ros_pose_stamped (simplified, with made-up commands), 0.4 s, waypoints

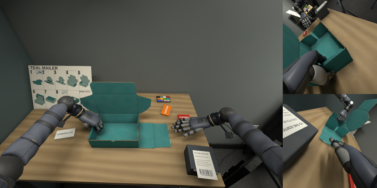R 551 -261 879, 2 20 -98, 7 98 20, 29, tips 56 103 75, 26 142 99, 4 154 102, -18 145 97, -39 123 85. L 549 275 896, 0 4 -100, 5 100 4, 3, tips 16 -41 122, 18 -59 124, 4 -59 123, -13 -58 120, -27 -59 109. Base. Camera 133 1 1522, 77 2 -64, 3 -100 0
right_pose: {position: {x: 0.5512, y: -0.2613, z: 0.8790}, orientation: {x: 0.037, y: 0.994, z: 0.099, w: 0.006}}
right_gripper: {position: 0.0292}
right_thumb: {thumb_x: 0.0560, thumb_y: 0.1035, thumb_z: 0.0751}
right_index: {index_x: 0.0265, index_y: 0.1418, index_z: 0.0993}
right_middle: {middle_x: 0.0042, middle_y: 0.1536, middle_z: 0.1020}
right_ring: {ring_x: -0.0176, ring_y: 0.1446, ring_z: 0.0972}
right_little: {little_x: -0.0394, little_y: 0.1229, little_z: 0.0853}
left_pose: {position: {x: 0.5488, y: 0.2752, z: 0.8958}, orientation: {x: 0.027, y: 0.999, z: 0.018, w: 0.000}}
left_gripper: {position: 0.0028}
left_thumb: {thumb_x: 0.0162, thumb_y: -0.0411, thumb_z: 0.1220}
left_index: {index_x: 0.0180, index_y: -0.0591, index_z: 0.1244}
left_middle: {middle_x: 0.0038, middle_y: -0.0587, middle_z: 0.1229}
left_ring: {ring_x: -0.0129, ring_y: -0.0582, ring_z: 0.1198}
left_little: {little_x: -0.0269, little_y: -0.0587, little_z: 0.1086}
base: {forward: 0.0000, left: 0.0000, turn_left: 0.000}

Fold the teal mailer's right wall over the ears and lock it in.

right_pose: {position: {x: 0.5501, y: -0.2638, z: 0.8571}, orientation: {x: 0.037, y: 0.995, z: 0.098, w: 0.005}}
right_gripper: {position: 0.0273}
right_thumb: {thumb_x: 0.0526, thumb_y: 0.1054, thumb_z: 0.0745}
right_index: {index_x: 0.0268, index_y: 0.1444, index_z: 0.0955}
right_middle: {middle_x: 0.0042, middle_y: 0.1527, middle_z: 0.1029}
right_ring: {ring_x: -0.0174, ring_y: 0.1443, ring_z: 0.0976}
right_little: {little_x: -0.0394, little_y: 0.1231, little_z: 0.0851}
left_pose: {position: {x: 0.5487, y: 0.2789, z: 0.8876}, orientation: {x: 0.024, y: 1.000, z: -0.020, w: 0.000}}
left_gripper: {position: 0.0000}
left_thumb: {thumb_x: 0.0148, thumb_y: -0.0731, thumb_z: 0.1031}
left_index: {index_x: 0.0199, index_y: -0.0374, index_z: 0.1143}
left_middle: {middle_x: 0.0044, middle_y: -0.0486, middle_z: 0.1192}
left_ring: {ring_x: -0.0124, ring_y: -0.0555, ring_z: 0.1190}
left_little: {little_x: -0.0269, little_y: -0.0588, little_z: 0.1086}
base: {forward: -0.0004, left: 0.0000, turn_left: 0.000}
